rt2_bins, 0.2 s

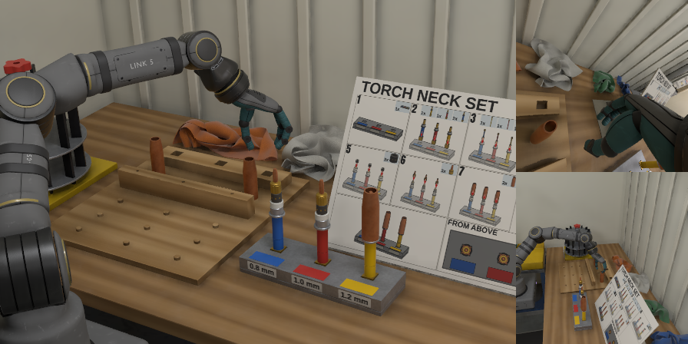R 593 -58 149, 0 0 -100, 64 -77 0, 37, tips 13 15 105, 18 64 106, 3 64 105. Base. Camera -610 -789 792, 76 47 -45, 51 -86 -5

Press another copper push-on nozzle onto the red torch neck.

0 138 147 121 128 127 128 139 128 128 128 128 128 128 128 128 128 128 128 128
